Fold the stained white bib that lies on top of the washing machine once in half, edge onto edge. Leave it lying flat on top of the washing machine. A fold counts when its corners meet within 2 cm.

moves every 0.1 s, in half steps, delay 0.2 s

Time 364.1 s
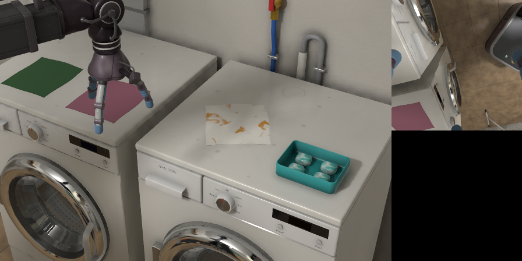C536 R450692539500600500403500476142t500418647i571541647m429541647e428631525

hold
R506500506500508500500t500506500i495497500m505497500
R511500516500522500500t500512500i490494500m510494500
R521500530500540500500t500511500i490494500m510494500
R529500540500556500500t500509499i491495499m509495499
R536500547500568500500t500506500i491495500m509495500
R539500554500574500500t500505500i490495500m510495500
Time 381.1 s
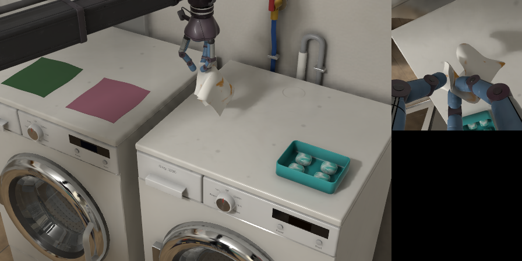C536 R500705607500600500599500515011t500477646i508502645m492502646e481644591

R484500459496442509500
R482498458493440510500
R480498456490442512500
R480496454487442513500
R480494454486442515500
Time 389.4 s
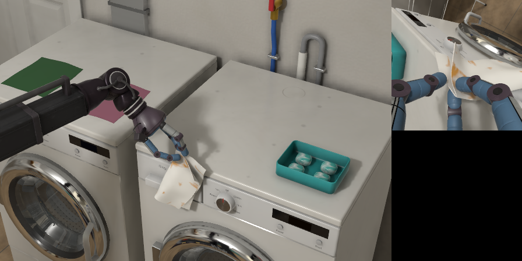C536 R486745565566572477445567550011t500477646i508502645m492501645e427700561

R545500574500500500500
R545500574
R545500574
R545500574498498499500
R545500574494494501500
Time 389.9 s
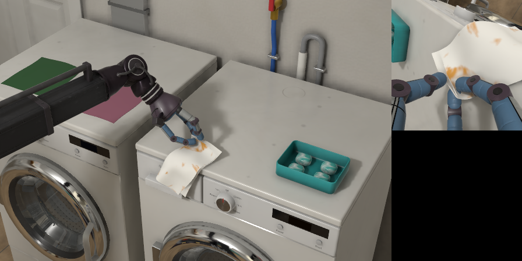C536 R496744582566572478445567550011t500477646i508502645m491501645e438700577

R545500574491484503500
R546500573484476506500
R546500573480468509500
R544504571477466509500
R540504567480470509500
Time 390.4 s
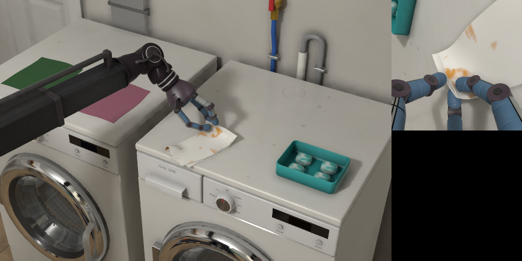C536 R506745598567572479440568542011t500477647i508502645m491501645e448700593

R537504557486478507500
R529502547492486505500
R522502536
R512500522
hold
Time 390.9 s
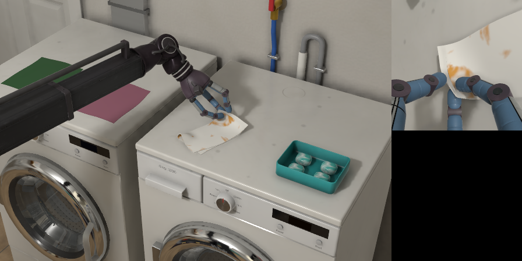C536 R515745612566573483430568520011t500477646i508503645m491501645e457700605

hold
hold
hold
R500494500
R500482500e500482500
R500466500e500466500
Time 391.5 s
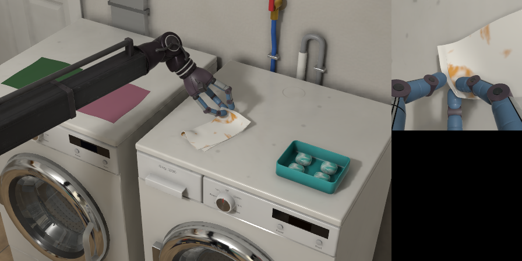C536 R516745615566573483429568519011t500477647i508503645m491501645e459700607

R500450500e498454499
R500438500e496448500
R500432500e493446500
R500432500e494446501
R500436500e497446501
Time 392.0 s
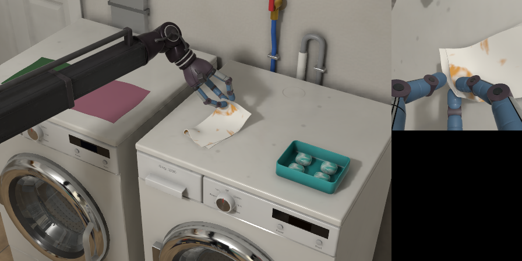C536 R516737615567573483430569519011t500477646i508503645m491501645e459693607

R500436500e497446501
R500440500e500446500
R500438500e498446499
R500438500e498446499
R500438500e498446499
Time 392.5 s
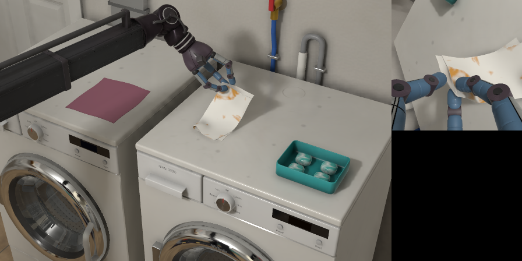C536 R516724615567572483431570519011t500477646i508503645m491501645e458681607

R500438500e498446499
R500440500e500446500
R500442500e500446500
R500450500e504446498
R500462500e504458498
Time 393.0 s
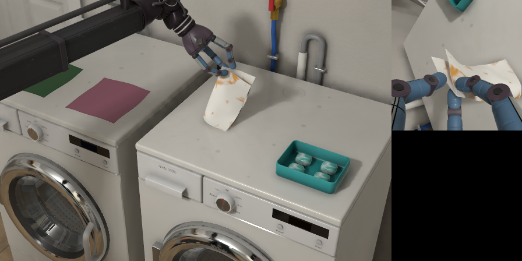C536 R516711615567572483430569519011t500477646i508503645m491501645e458668607

hold
hold
hold
hold
hold
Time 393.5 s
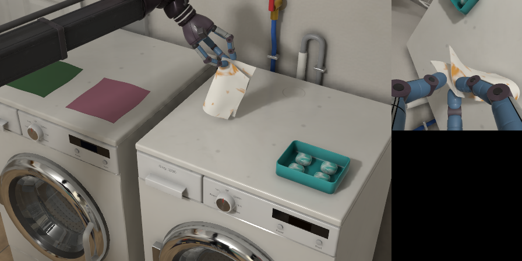C536 R516705615566573483429568519011t500477647i508503645m491501645e459660607

hold
hold
hold
hold
hold
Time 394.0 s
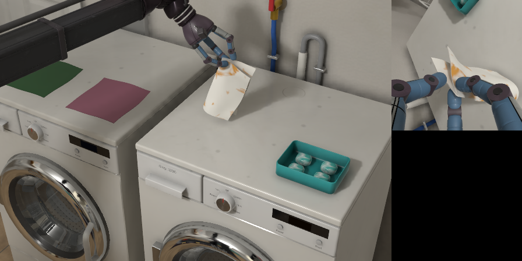C536 R516705615566573483429568519011t500477646i508503645m491501645e459660607

hold
hold
hold
hold
hold
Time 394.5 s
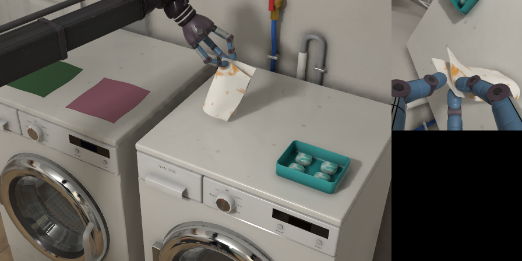C536 R516705615566573483429568519011t500477647i508503645m491501645e459660607

hold
hold
R491498487498500499500
R481498471
R467498448
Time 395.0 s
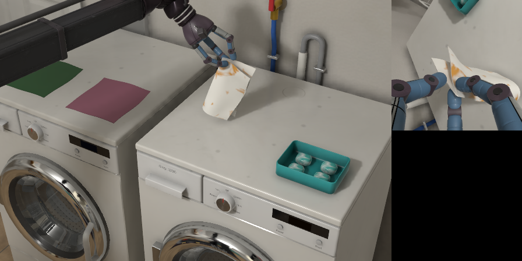C536 R516705615566573483429568519011t500477646i508503645m491501645e459660607

R458498432503504499500
R449498417504508498500
R444498409508512495500
R441496403510516495500
R440496402510518495500
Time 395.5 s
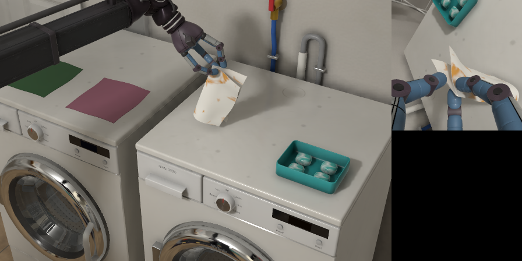C536 R508705602566573482431569521011t500477647i508503645m491501645e451660597

R440496402510520495500
R439498403512520496500
R440498404513520494500
R441498403512518496500
R441498403510516495500
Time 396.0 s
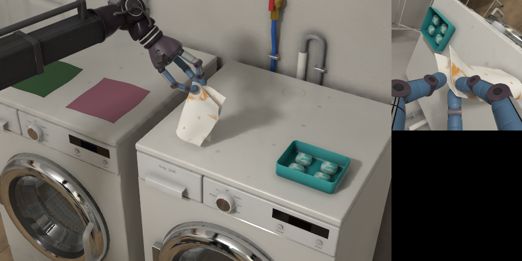C536 R495704580567571479438569537011t500477647i508503645m491501645e438660577

R441500403509514497500
R447500413508510498500
R453502425504506500500
R465500444502504501500
R476500460
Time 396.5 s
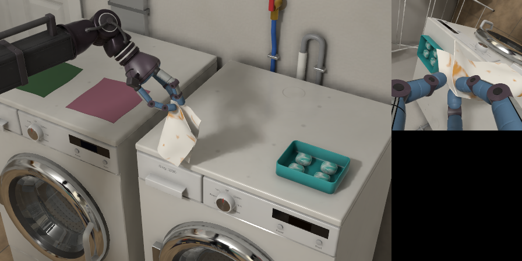C536 R482704559567571478444567549011t500477646i508502645m491502645e424660557

R487500480
hold
hold
hold
R500500500
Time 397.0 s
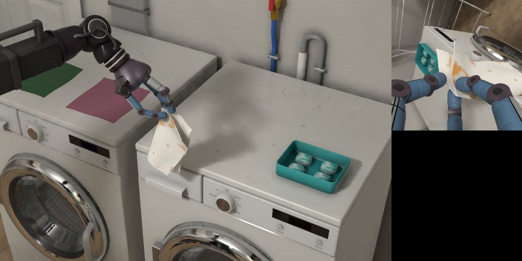C536 R478704552566572477444567550011t500477646i508502645m491502645e419660549

hold
hold
hold
hold
hold
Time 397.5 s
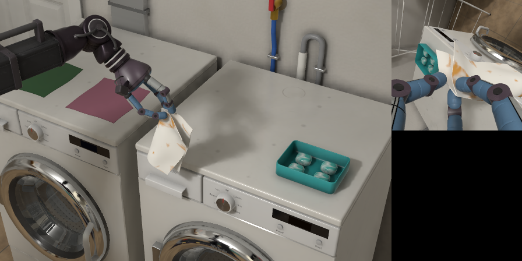C536 R478704552566572477445567550011t500477646i508502645m491502645e419660549

hold
hold
hold
hold
hold
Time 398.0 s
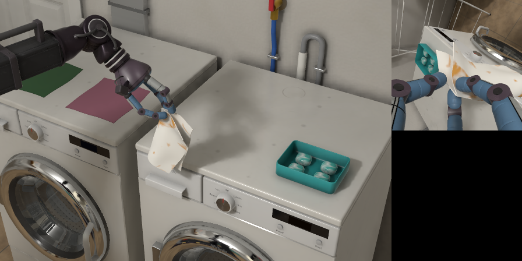C536 R478704552566572477445567550011t500477646i508502645m491502645e419660549

hold
hold
hold
hold
hold
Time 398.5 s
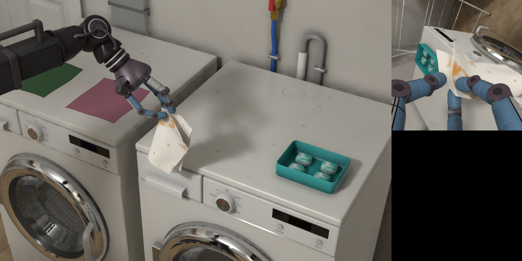C536 R478704552566572477445567550011t500477647i508502645m491502645e419660549

Rm502502501
hold
Rm502502501
hold
hold
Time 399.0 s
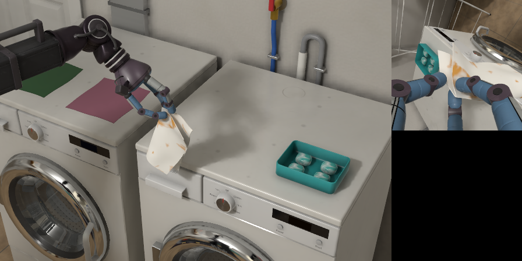C536 R478704552566572477445567550011t500477646i507503645m490503647e419660549

hold
hold
hold
hold
hold
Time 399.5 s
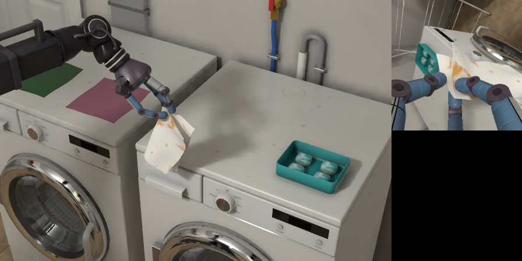C536 R478704552566572477445567550011t500477646i507503645m490503647e419660549

hold
hold
hold
hold
hold
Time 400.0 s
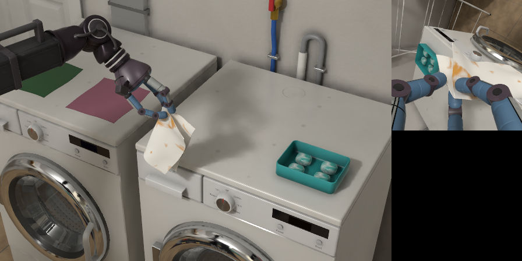C536 R478704552566572477445567550011t500477646i507503645m490503647e419660549

hold
hold
hold
hold
hold
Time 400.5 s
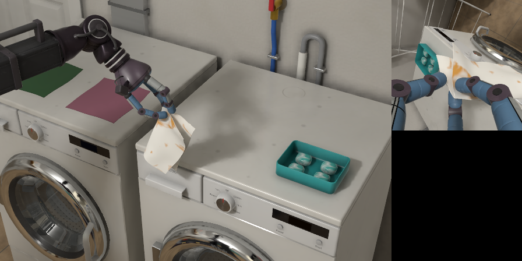C536 R478704552566572477445567550011t500477646i507503645m490503647e419660549

hold
hold
hold
hold
hold
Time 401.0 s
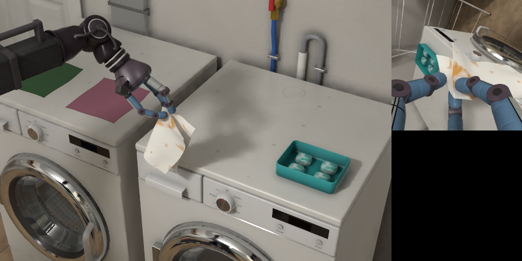C536 R478704552566572477445567550011t500477646i507503645m490503647e419660549

hold
hold
hold
hold
hold
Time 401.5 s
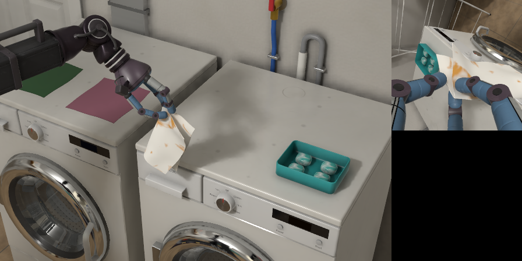C536 R478704552566572477445567550011t500477646i507503645m490503647e419660549

hold
R500506500e498508499
R500518500e498520499
R500534500e498536499
R500548500e501546498
R500560500e504552498
